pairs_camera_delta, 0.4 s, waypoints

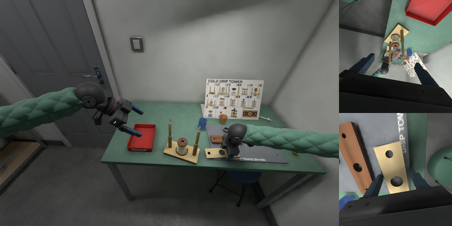R 327 230 758, 5 66 75, 3 75 -66, 73. L -128 41 556, 64 47 61, -9 -74 66, 109. Base. Camera 690, 0 -77 -64

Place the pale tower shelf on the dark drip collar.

R: position x=-1 y=-1 z=+0 grip=-5 | L: position x=+0 y=+0 z=+0 | base forward=+0 left=+0 turn_left=+0.0
